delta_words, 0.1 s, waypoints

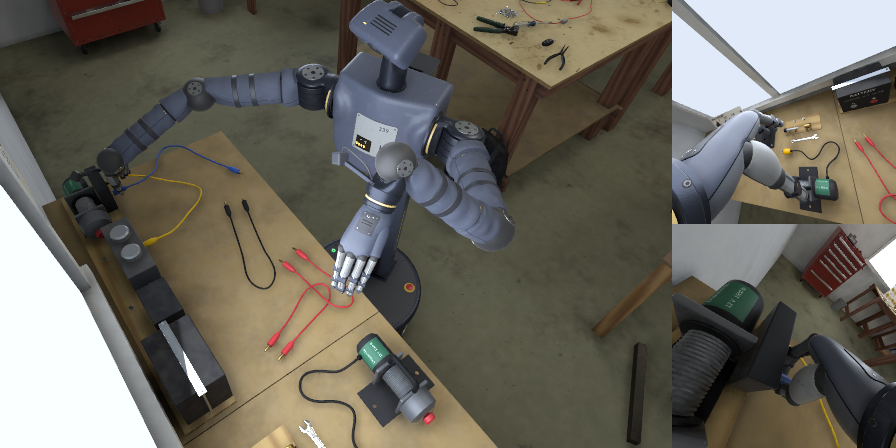R -644 1187 1042, 4 100 -4, -50 5 86, 10, tips 14 32 124, 25 55 125, 10 58 124, -10 43 56, -22 42 51. L 69 787 516, 0 100 0, 49 0 87, 96, tips 15 12 123, 21 -106 124, 4 -106 125, -13 -107 122, -28 -104 102. Base. Camera 1248, 4 79 61, 100 -5 0

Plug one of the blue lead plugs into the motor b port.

R left 4 near 6 tipaway 1 tipleft 1 close 10t505531487i495483492m495485492r500499500l500500500 L left 1 down 1 B500500500
